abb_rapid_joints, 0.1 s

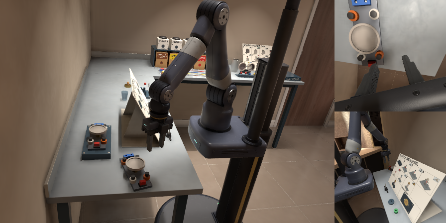R joints -31 31 104 0 44 94, 385 200 142, 0 1 -100, -89 -45 -1, 46. Torso joints 593. Base. Camera 554 989 676, -22 -88 -43, -98 19 11
MoveAbsJ [-31.3,31.2,103.9,0.4,44.4,94.0], vmax, fine, tool0;
g_MoveTo 46.1;
Set_torso [593.4];
Set_base [0.0,0.0,0.0];

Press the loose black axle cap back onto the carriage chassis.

MoveAbsJ [-29.8,24.4,109.2,0.0,46.4,86.8], vmax, fine, tool0;
g_MoveTo 50.5;
Set_base [0.1,-0.1,0.0];
